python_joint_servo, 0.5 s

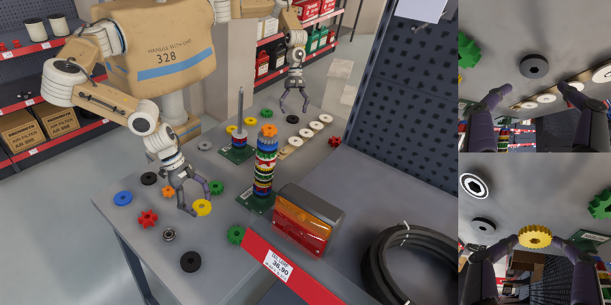R joints 97 43 -120 92 -39 -13 31, 537 -301 75, 49 12 -87, -25 97 0, 51, tips 0 -34 146, 0 34 146. L joints 96 71 -123 106 -34 1 -12, 413 364 55, 36 -34 -87, 69 72 0, 74, tips 0 46 146, 0 -45 147. Torso joints 582. Base. Camera 987 -646 754, -53 55 -65, 71 70 1
right.servo_j([1.688, 0.755, -2.086, 1.602, -0.685, -0.225, 0.547])
right.gripper.move(0.051)
right.move_thumb(0.000, -0.034, 0.146)
right.move_index(0.000, 0.034, 0.146)
left.servo_j([1.682, 1.245, -2.140, 1.852, -0.593, 0.010, -0.214])
left.gripper.move(0.074)
left.move_thumb(0.000, 0.046, 0.146)
left.move_index(0.000, -0.045, 0.147)
torso.move(0.582)
base.move(0.000, 0.000, 0.000)

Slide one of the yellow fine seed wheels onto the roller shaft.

right.servo_j([1.870, 0.693, -2.043, 1.826, -0.861, -0.215, 0.737])
right.gripper.move(0.037)
right.move_thumb(0.000, -0.024, 0.144)
right.move_index(0.000, 0.021, 0.144)
left.gripper.move(0.075)
left.move_index(0.000, -0.046, 0.147)
